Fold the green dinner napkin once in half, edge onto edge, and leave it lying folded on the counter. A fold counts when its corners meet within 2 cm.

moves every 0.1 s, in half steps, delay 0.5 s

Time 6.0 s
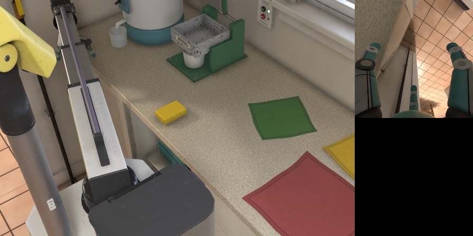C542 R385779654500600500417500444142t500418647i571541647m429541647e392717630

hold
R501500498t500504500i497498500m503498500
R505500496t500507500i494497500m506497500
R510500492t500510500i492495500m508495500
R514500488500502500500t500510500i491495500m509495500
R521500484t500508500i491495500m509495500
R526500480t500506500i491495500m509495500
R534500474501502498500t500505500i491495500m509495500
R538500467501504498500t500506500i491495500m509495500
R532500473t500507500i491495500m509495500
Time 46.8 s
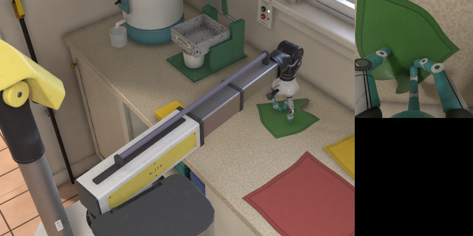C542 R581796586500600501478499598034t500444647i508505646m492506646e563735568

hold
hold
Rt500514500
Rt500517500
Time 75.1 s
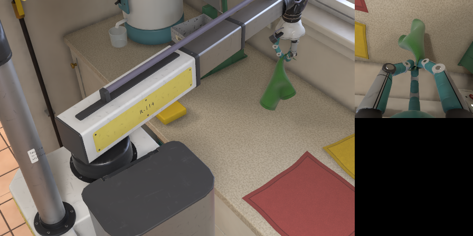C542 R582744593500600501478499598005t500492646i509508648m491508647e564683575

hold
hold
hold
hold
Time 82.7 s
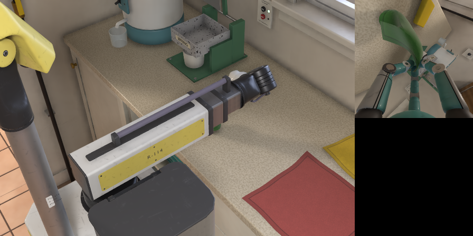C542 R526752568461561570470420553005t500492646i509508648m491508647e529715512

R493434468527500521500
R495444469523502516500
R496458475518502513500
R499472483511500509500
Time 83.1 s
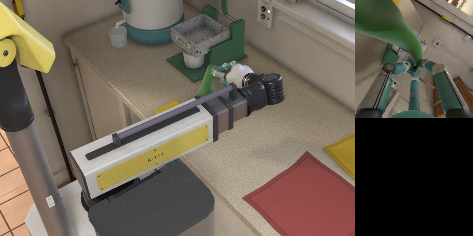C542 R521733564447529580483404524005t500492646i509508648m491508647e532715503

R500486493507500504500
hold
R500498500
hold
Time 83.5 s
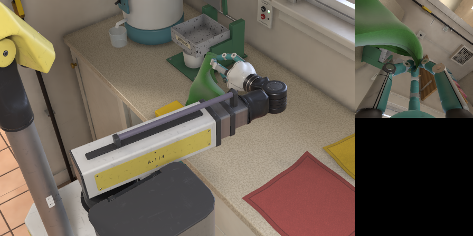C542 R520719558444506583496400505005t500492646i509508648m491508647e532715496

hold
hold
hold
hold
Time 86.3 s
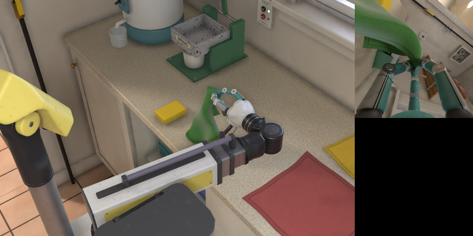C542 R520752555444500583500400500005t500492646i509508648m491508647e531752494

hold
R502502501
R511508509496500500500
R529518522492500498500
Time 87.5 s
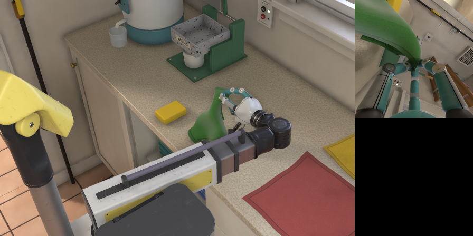C542 R529757562444509583496400508005t500492646i509508648m491508647e541752500

R615564577471500478500
R605556569475500480500
R590548560478500482500
R575538549481500484500
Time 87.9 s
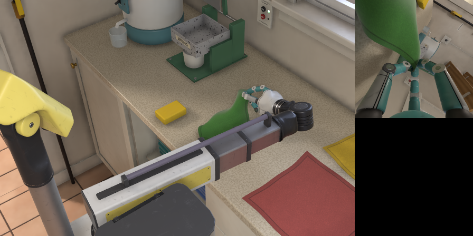C542 R551771577447531579485405527005t500492646i509508648m491508647e562752517

R556528535487500487500
R535518523491500492500
R514508511
hold
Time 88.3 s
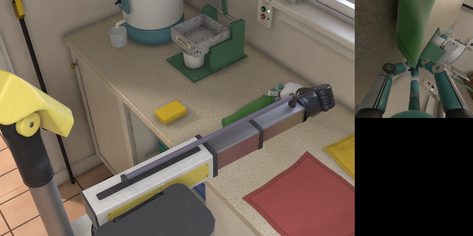C542 R574784592452553570472415544005t500492646i509508648m491508647e582752536

hold
R500500500
hold
R500492500e500492500
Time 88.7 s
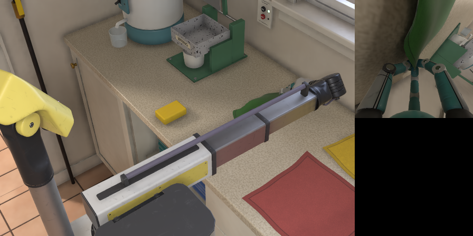C542 R587791601457564564465423553005t500492646i509508648m491508647e593752548

R500478500e498478499
R500460500e498464499
R500450500e499454497
R500448500e498452499
R500456500e498456499
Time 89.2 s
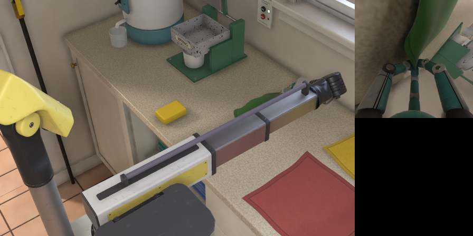C542 R587791601457564564465423553005t500492646i509508648m491508647e593752548

R500472500e497472501
hold
hold
hold
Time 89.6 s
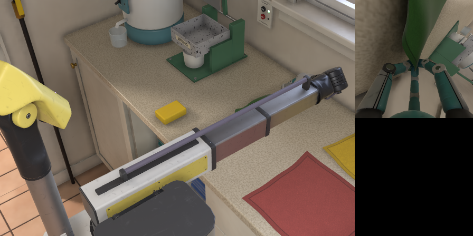C542 R587785601457564564465423553005t500492646i509508648m491508647e593745548

hold
R500496500
R500484500e498484499
R500466500e498468499
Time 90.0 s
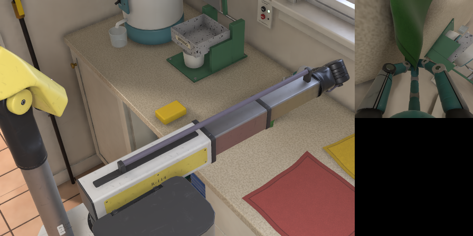C542 R587778601457564564465423553005t500492646i509508648m491508647e593739548

R498452499e499456497
R498446499e499452497
R500448500e498452499
R500460500e499458502
R500478500e499476502
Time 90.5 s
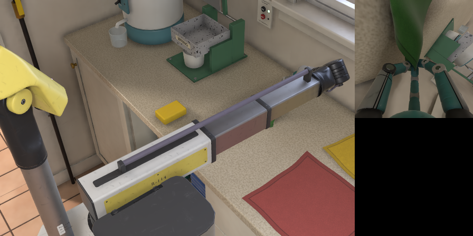C542 R588777601457564564465423553005t500492646i509508648m491508647e593738548

hold
hold
hold
hold
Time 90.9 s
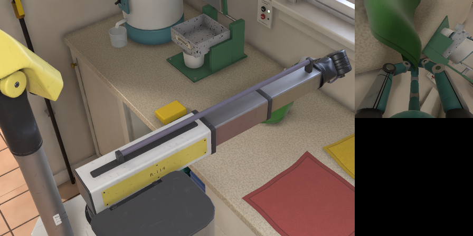C542 R587768600457563564465423553005t500492646i509508648m491508647e593728548

R500500500501500498500
R498500499
R498502496501502494500
R497504493501504491500
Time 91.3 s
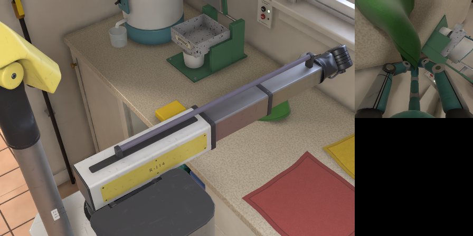C542 R587765601457564564465423553005t500492646i509508648m491508647e593725548

R497506489500504488500
R496508486501506487500
R496510486503506483500
R496510484502508480500
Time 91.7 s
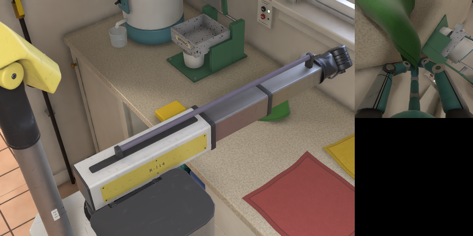C542 R587765600457564564464423553005t500492646i509508648m491508647e592725548

R495510481502508478500
R493508477504510474500
R492506474503512472500
R493502473504512470500
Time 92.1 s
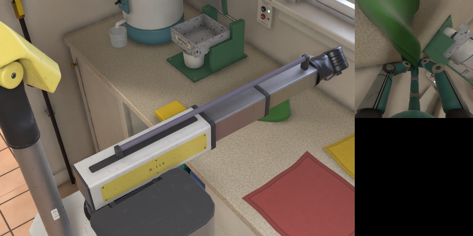C542 R587767598466567566459426553005t500492646i509508648m491508647e586725544

R495500469504512465500
R496496467505512464500
R492492467504514465500
R492488467504514465500
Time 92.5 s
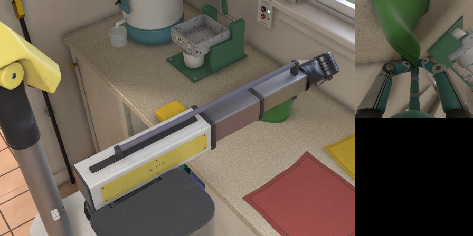C542 R586768594481570569451432555005t500492646i509508648m491508647e575725537

R492482467505514464500
R492478467505514464500
R491474469505514464500
R491470472504514465500
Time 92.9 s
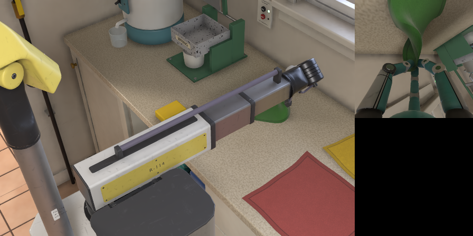C542 R586768589501570572442442557005t500492646i509508648m491508647e565725531

R493466473504514465500
R493462473504514465500
R494458471505514464500
R494456471505514464500
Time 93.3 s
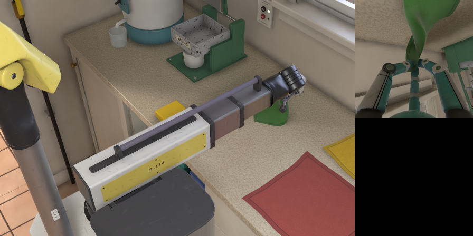C542 R585764582527563573434457562005t500492646i509508648m491508647e546725522

R494454471504514465500
R493454473505512468500
R494456475505510473500
R495460476504510474500
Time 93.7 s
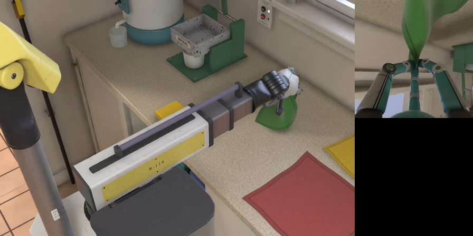C542 R584757576548551571431472567005t500492646i509508648m491508647e532725517

R496462479504510477500
R497464482503508479500
R499468486502508480500
R498472487503506483500
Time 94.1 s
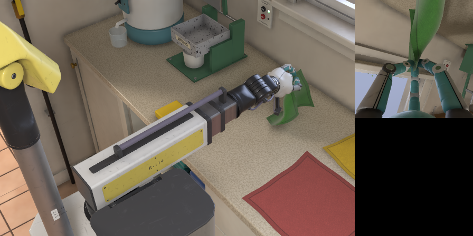C542 R583748570565536567433486572005t500492646i509508648m491508647e523725513

R497476489503506488500
R498480492502504489500
R500486496501502491500
R502490497500502496500
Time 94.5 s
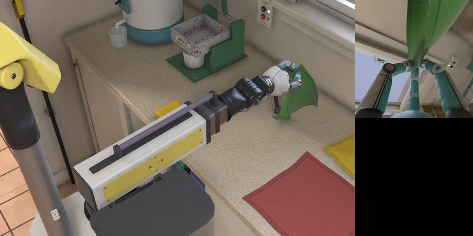C542 R583740566573524564435494576005t500492646i509508648m491508647e518725511

R502496497501502498500
hold
hold
hold
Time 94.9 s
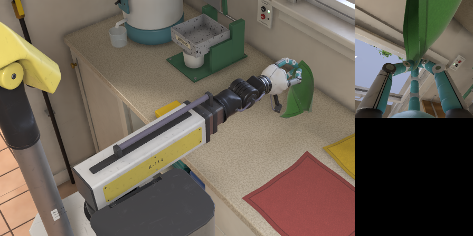C542 R583736564577517562438499578005t500492646i509508648m491508647e515725511

hold
hold
hold
hold
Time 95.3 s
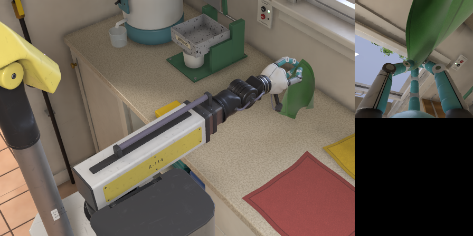C542 R583735563578515561438500579005t500492646i509508648m491508647e515725510

hold
R500512500e500514500
R500530500e500530500
R500544500e500544500
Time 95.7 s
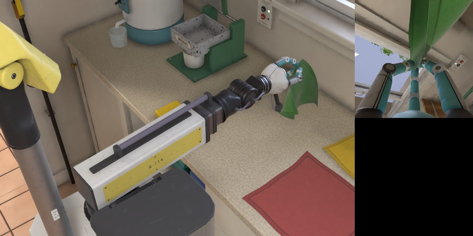C542 R583735563578515561438500579005t500492646i509508648m491508647e515725510

R500544500e500544500
R500534500e500534500
Re500518500
hold
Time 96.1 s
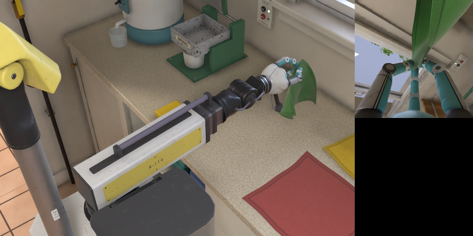C542 R583735563578515561438500579005t500492646i509508648m491508647e515726510

hold
hold
hold
hold
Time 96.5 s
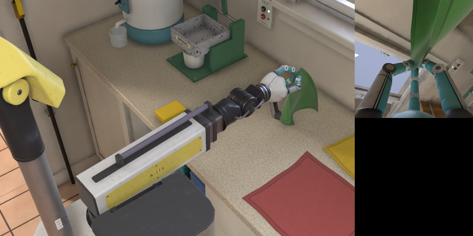C542 R583743563578515561438500579005t500492646i509508648m491508647e515734510

R499500502
R498500503
R493502508
R491502511
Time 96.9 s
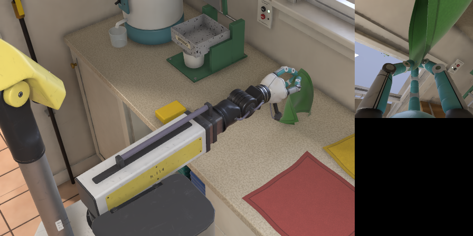C542 R583744563578515561438500579005t500492646i509508648m491508647e515735510

R486500515
R483498518
R480500523
R478502526498498499500
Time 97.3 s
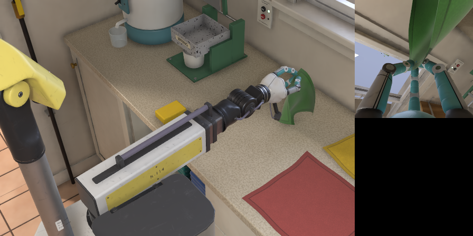C542 R583744564578515561438500579005t500492646i509508648m491508647e515735511

R474506531494494499500
R472512532488492497500
R471520534483488497500
R471526534479486497500
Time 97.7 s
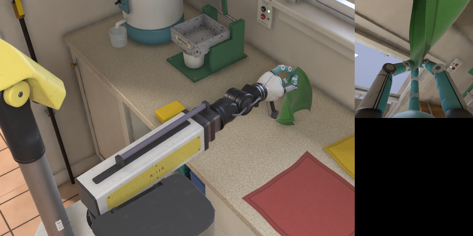C542 R580744567578515561438500579005t500492646i509508648m491508647e512735514

R473528533478484498500
R472530535476484497500
R471532537474482496500
R470534535473480495500
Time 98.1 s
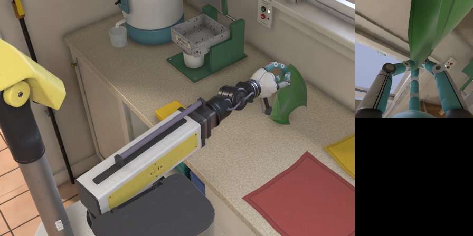C542 R575746573576518563435505576005t500492646i509508648m491508647e510735518

R471536534472480497500
R471538534472478497500
R473540533470478496500
R476542532467478497500
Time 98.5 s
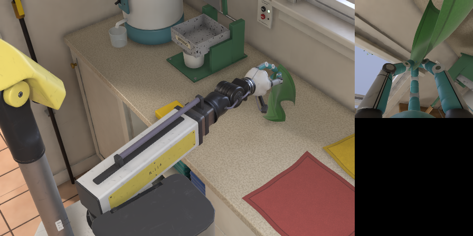C542 R569751580569527567428518567005t500492646i509508648m491508647e509735522

R476544532467478497500
R475544534467478497500
R474544531467478497500
R473542533467476497500
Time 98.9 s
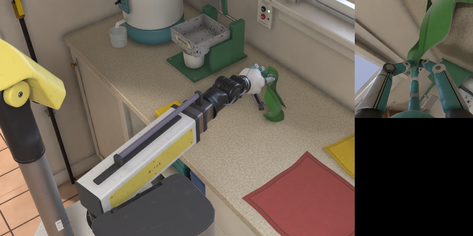C542 R563759587560539570420532551005t500492646i509508648m491508647e509735527

R473542533467476497500
R472540535467478497500
R471538537467478497500
R470536538467478497500
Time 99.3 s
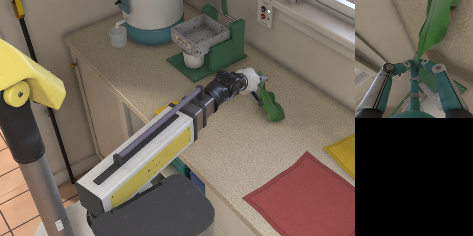C542 R558768594551554567415543529005t500492646i509508648m491508647e510735534

R471534537469478498500
R471532537470480496500
R471528537472480497500
R470526538472480497500
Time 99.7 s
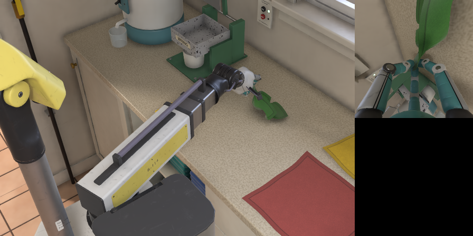C542 R552776600543566562413549508005t500492646i509508648m491508647e511735542

R470522538473482498500
R470520538474484496500
R470516535476484497500
R471514534478486498500
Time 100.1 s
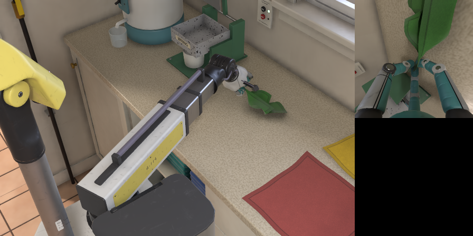C542 R546783607536578551415550484005t500492646i509508648m491508647e510735554

R474512531482488499500
R476510528487490499500
R480506523491494499500
R483502518
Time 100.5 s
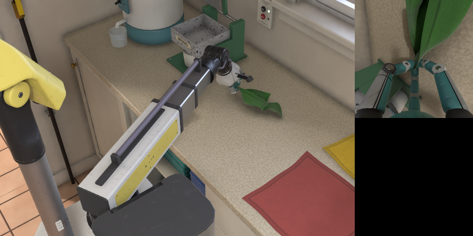C542 R540788614532586540420547464005t500493646i509508648m491508647e508735568

R485500514
R488500512
R493500508
R497500505
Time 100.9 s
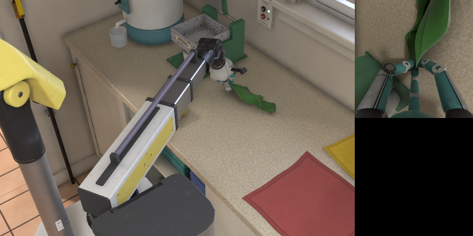C542 R535790620530590531424542451005t500492646i509508648m491508647e505735579

hold
R499500502
hold
hold
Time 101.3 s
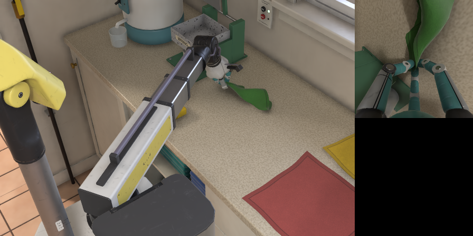C542 R532791624530591530425542449005t500493646i509508648m491508647e503735582

hold
hold
hold
R500498500
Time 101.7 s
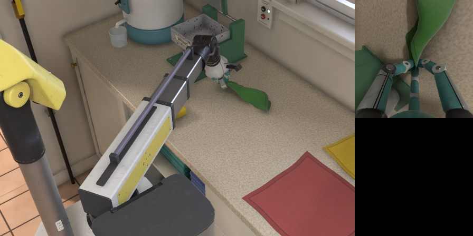C542 R531791624530591530424542449005t500492646i509508648m491508647e502735583

R500486500e500486500
R500470500e500470500
R500456500e500458500
R500456500e500454500
R500464500e500464500
hold
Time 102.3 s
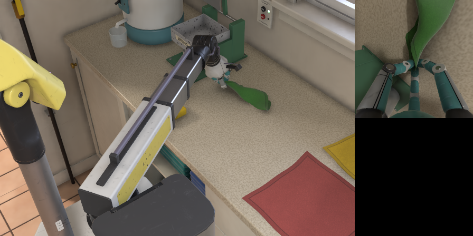C542 R531791624530591530424542449005t500492646i509508648m491508647e502735583

hold
hold
hold
hold
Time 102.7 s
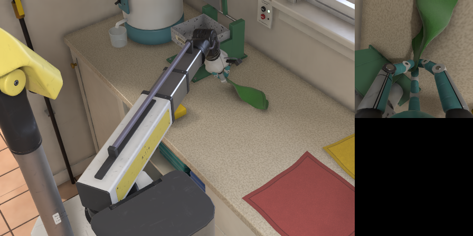C542 R531783624530591530424542449005t500493646i509508648m491508647e502726583

R501498498
R502498497502502501500
R507496492504502500500
R509496489507504500500
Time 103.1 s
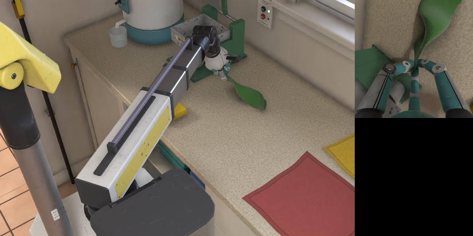C542 R531781624530591530424542449005t500493646i509508648m491508647e502726583

R514494485511506502500
R517492482512510503500
R523490477515512502500
R525488473518512501500
R530484469522514502500
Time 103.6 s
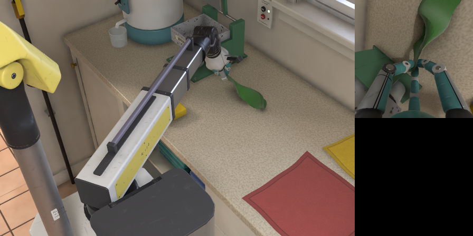C542 R532781623530590532424543452005t500493646i509508648m491508647e503725581

R533482468524516503500
R537480466524516503500
R538478464527518502500
R540474461527518502500
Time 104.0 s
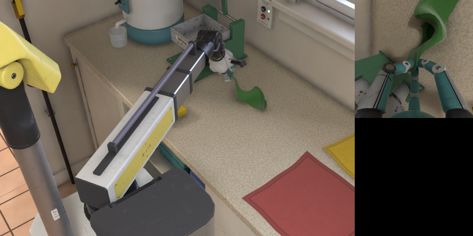C542 R536779620531587538420545461005t500492646i509508648m491508647e505725575

R539472458527518502500
R541470462527518502500
R540472463527520502500
R541470466527520502500
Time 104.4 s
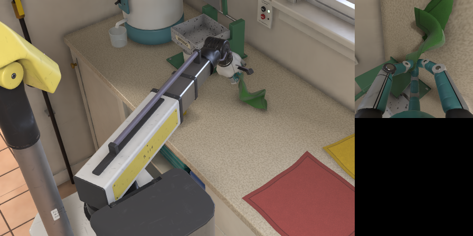C542 R544775612535580549415549480005t500492646i509508648m491508647e509725561

R542468464527518502500
R539468465528518503500
R538468464528518503500
R537466466527518502500
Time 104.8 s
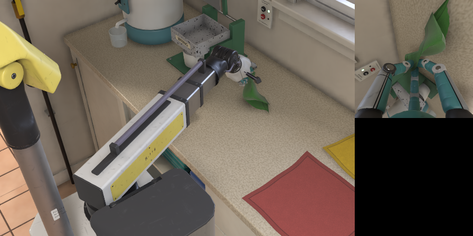C542 R551769606540571558413550498005t500492646i509508648m491508647e512725551

R538466464527518502500
R538464464526520504500
R536464463526520504500
R539464462527518502500
